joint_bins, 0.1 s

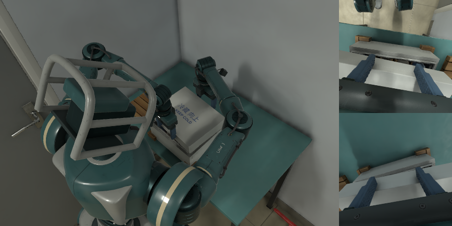R joints 85 4 -84 57 -98 92 -110, 559 -3 960, 2 -1 -100, -29 -96 0, 80. L joints 102 27 -107 120 -86 75 74, 343 62 953, -1 0 -100, 28 96 0, 81. Torso joints 408. Base. Camera -170 -416 1883, 49 43 -76, 57 -82 -9

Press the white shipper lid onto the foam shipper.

126 126 126 126 126 125 127 186 125 128 126 128 124 126 131 186 128 128 128 128
